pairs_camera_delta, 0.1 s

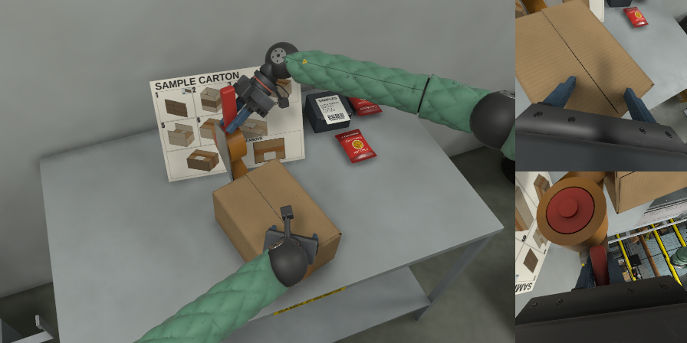R -74 -117 1151, -65 74 17, 52 60 -61, 22. L 86 150 1093, 16 -14 98, 97 19 -13, 88. Base. Camera 1110, 2 -60 -80

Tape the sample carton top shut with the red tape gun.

R: position x=+2 y=+2 z=-1 rotation rx=-1.5 ry=+0.9 rz=-0.8 grip=-22 | L: position x=-1 y=+5 z=+5 rotation rx=-0.8 ry=+0.1 rz=-0.2 | base forward=+0 left=+0 turn_left=+0.0
